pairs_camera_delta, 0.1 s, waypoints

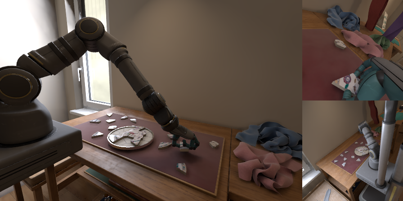R 126 181 526, 6 90 44, 95 7 -29, 19, tips 14 17 91, 14 60 91, 5 37 56. Base. Camera 1096, 1 -98 -22

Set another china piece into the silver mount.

position x=+0 y=-8 z=-2 rotation rx=+0.0 ry=-0.6 rz=-0.1 grip=-14 thumb thumb_x=+0 thumb_y=+6 thumb_z=-2 index index_x=+1 index_y=-6 index_z=-2 middle middle_x=+0 middle_y=+1 middle_z=-4 | base forward=+0 left=+1 turn_left=+0.0
